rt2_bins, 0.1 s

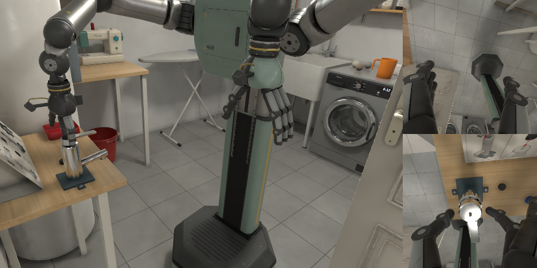R 619 -206 159, 0 0 -100, -15 -99 0, 60, tips 0 -39 145, 23 102 129, 0 38 146, -23 101 131. L 422 333 332, 0 0 -100, 0 -100 0, 126, tips 0 76 145, 23 -74 147, 0 -74 147, -23 -74 147. Base. Camera 913 622 573, -67 -60 -44, -68 73 5

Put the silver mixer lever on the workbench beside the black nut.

0 129 127 128 128 128 128 143 128 131 128 128 128 128 128 126 127 128 128 128 128 128 128 128 128 128 0 128 128 128 128 128 128 128 128 128 128 128 128 128 128 128
